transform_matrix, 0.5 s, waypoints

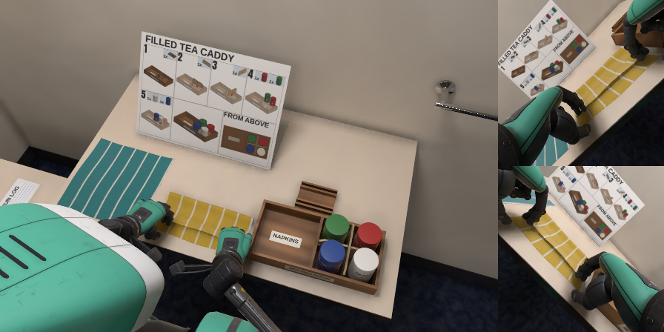R 385 -97 25, 17 -1 -99, 96 21 17, 24, tips 15 27 124, 24 66 125, 6 66 126, -10 41 66, -21 39 59. L 396 93 25, 17 0 -99, -96 21 -16, 24, tips 15 -27 124, 23 -66 125, 7 -66 125, -10 -41 66, -22 -40 59. Base. Camera -45 -282 1072, 54 17 -82, 30 -95 0
right matrix: -0.202 0.964 0.171 0.385 0.978 0.206 -0.006 -0.097 -0.041 0.166 -0.985 0.025; gripper: 0.024; thumb: 0.015 0.027 0.124; index: 0.024 0.066 0.125; middle: 0.006 0.066 0.126; ring: -0.010 0.041 0.066; little: -0.021 0.039 0.059
left matrix: -0.202 -0.965 0.168 0.396 -0.979 0.205 0.000 0.093 -0.035 -0.165 -0.986 0.025; gripper: 0.024; thumb: 0.015 -0.027 0.124; index: 0.023 -0.066 0.125; middle: 0.007 -0.066 0.125; ring: -0.010 -0.041 0.066; little: -0.022 -0.040 0.059
base: 0.000 0.000 0.000

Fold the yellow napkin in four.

right matrix: -0.205 0.978 -0.032 0.405 0.979 0.205 0.004 -0.093 0.011 -0.030 -0.999 0.037; gripper: 0.025; index: 0.023 0.066 0.125; little: -0.021 0.040 0.059
left matrix: -0.207 -0.977 -0.039 0.414 -0.978 0.207 0.001 0.090 0.007 0.038 -0.999 0.035; gripper: 0.025; thumb: 0.015 -0.028 0.124; middle: 0.007 -0.067 0.125; little: -0.021 -0.040 0.059
